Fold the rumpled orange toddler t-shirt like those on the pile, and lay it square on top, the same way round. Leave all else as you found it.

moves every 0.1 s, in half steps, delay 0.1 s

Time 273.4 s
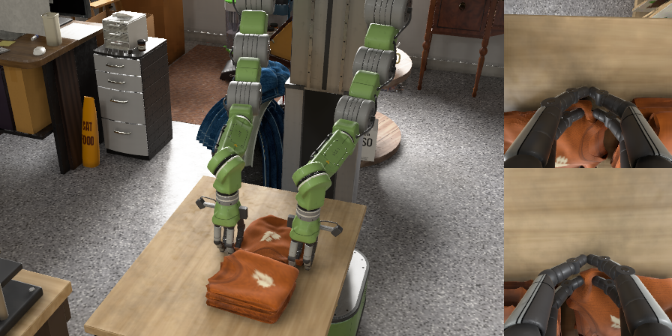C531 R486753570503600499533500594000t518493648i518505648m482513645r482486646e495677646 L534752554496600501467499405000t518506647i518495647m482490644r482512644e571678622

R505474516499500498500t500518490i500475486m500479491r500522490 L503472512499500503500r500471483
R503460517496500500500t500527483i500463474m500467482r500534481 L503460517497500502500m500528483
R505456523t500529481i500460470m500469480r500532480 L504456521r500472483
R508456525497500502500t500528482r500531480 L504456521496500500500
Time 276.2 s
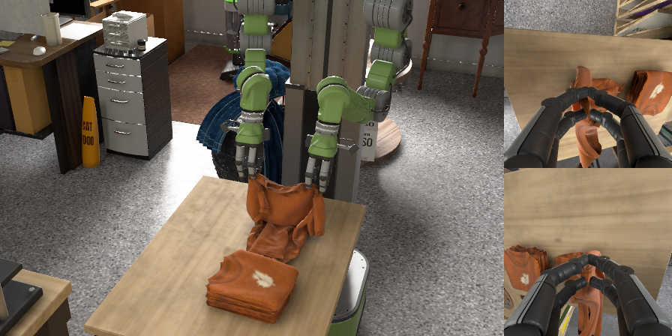C531 R499717606495597477532523592000t518496647i518505648m482508644r482492644e503689691 L544716589487597479469476408000t518505647i518496647m482493643r482509644e591687662

hold
hold
hold
hold
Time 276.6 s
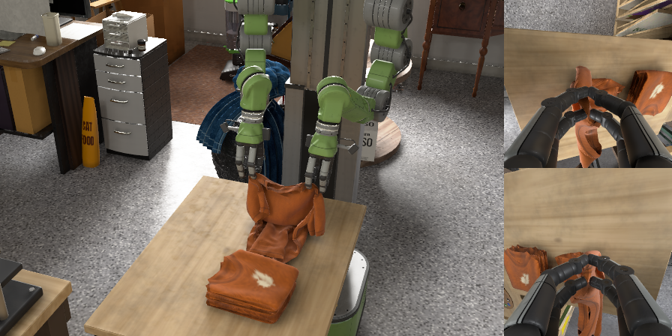C531 R499717606495597477532523592000t518496647i518505648m482508644r482492644e503689691 L544716589487597479469476408000t518505647i518496647m482493643r482509644e591687662

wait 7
R501494502e499494503 L501494502e499498498
R501482502e499482503 L501482502e499486498
R501468502e500468500 L501466502e499470498
R499454503e499460498 L501452502e499460498
